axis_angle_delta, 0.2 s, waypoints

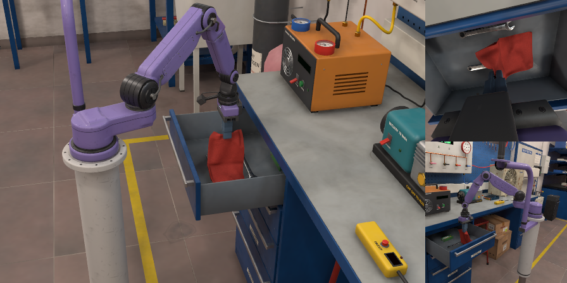R 438 296 156, 0 0 -100, 0 -100 0, 3. Camera 0 -1280 1136, 20 83 -53, 97 -23 1

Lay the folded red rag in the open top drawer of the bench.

position: 0.0 3.2 -2.7; rotation: 0.77 -0.52 -0.37 0.3; gripper: 0.0
